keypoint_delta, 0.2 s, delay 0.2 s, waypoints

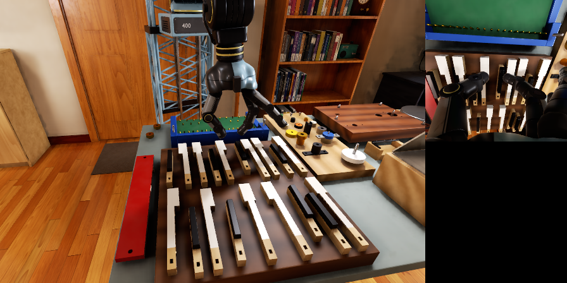R 53 270 524, 8 100 2, 98 -8 17, 30, tips 0 -28 176, 30 125 156, 0 25 178, -30 125 156. Camera 337, 1 51 86, 100 -1 0

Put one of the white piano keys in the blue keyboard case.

R410500490500500500500500500t500499500i500500501m500500500r500500501
